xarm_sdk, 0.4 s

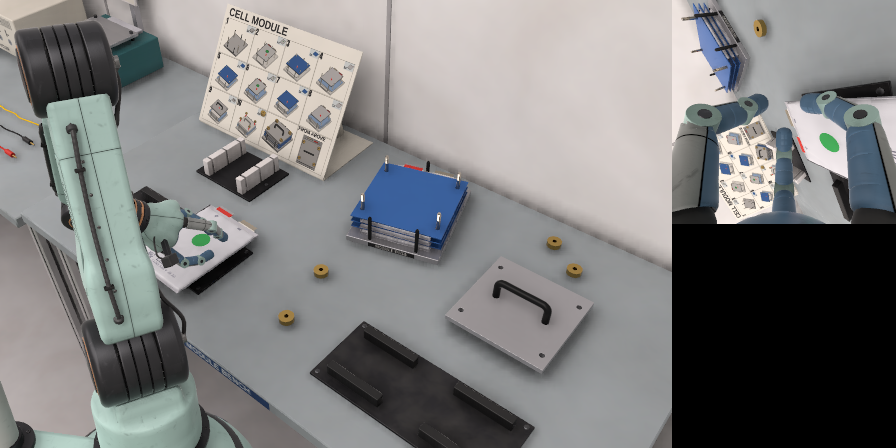R 329 19 122, 44 -61 -66, 19 78 -60, 36, tips 0 -26 146, 23 13 146, -22 13 146. Base. Camera -566 -376 991, 74 13 -66, 16 -99 -2
arm.set_servo_cartesian([328.5, 19.0, 121.8, -137.8, 27.4, -170.8])
arm.set_gripper_position(214)
arm.move_thumb(0.0, -25.6, 146.4)
arm.move_index(22.6, 13.1, 146.4)
arm.move_middle(-22.3, 13.1, 146.4)
base.move(0.0, 0.0, 0.0)

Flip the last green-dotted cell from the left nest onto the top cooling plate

arm.set_servo_cartesian([297.1, 106.0, 109.0, -114.2, 14.4, -137.9])
arm.set_gripper_position(211)
arm.move_index(22.7, 13.1, 146.3)
arm.move_middle(-22.1, 12.9, 146.5)
base.move(0.0, -0.1, 0.0)
